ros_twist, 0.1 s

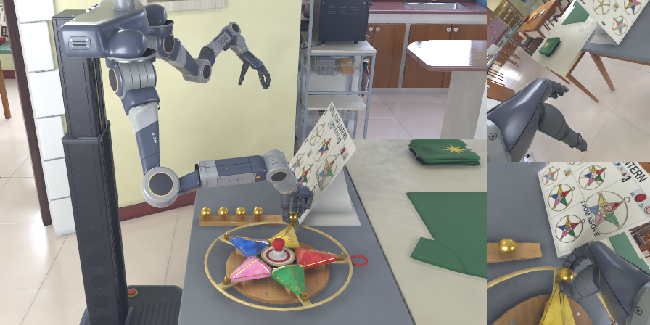R 517 -208 853, 1 0 -100, 64 77 1, 27, tips 15 25 125, 23 66 126, 6 66 125, -11 43 56, -22 41 51. L 420 631 999, -1 0 -100, -90 43 0, 96, tips 15 12 123, 21 -106 124, 4 -106 125, -13 -107 122, -28 -104 102. Base. Camera 352 -1539 1650, 1 90 -43, 100 -1 1

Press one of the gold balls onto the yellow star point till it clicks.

right_twist: {linear: {x: -0.008, y: 0.009, z: 0.104}, angular: {x: -0.01, y: 0.01, z: 0.13}}
right_gripper: {position: 0.037}
right_thumb: {thumb_x: 0.000, thumb_y: -0.043, thumb_z: -0.005}
right_index: {index_x: 0.001, index_y: 0.054, index_z: -0.005}
right_middle: {middle_x: 0.000, middle_y: 0.054, middle_z: 0.000}
right_ring: {ring_x: 0.001, ring_y: -0.006, ring_z: 0.011}
right_little: {little_x: -0.002, little_y: 0.000, little_z: 0.015}
left_twist: {linear: {x: 0.000, y: 0.000, z: 0.000}, angular: {x: 0.00, y: 0.00, z: 0.00}}
left_gripper: {position: 0.096}
left_thumb: {thumb_x: 0.000, thumb_y: 0.000, thumb_z: 0.000}
left_index: {index_x: 0.000, index_y: 0.000, index_z: 0.000}
left_middle: {middle_x: 0.000, middle_y: 0.000, middle_z: 0.000}
left_ring: {ring_x: 0.000, ring_y: 0.000, ring_z: 0.000}
left_little: {little_x: 0.000, little_y: 0.000, little_z: 0.000}
cmd_vel: {linear: {x: 0.000, y: 0.000}, angular: {z: 0.00}}
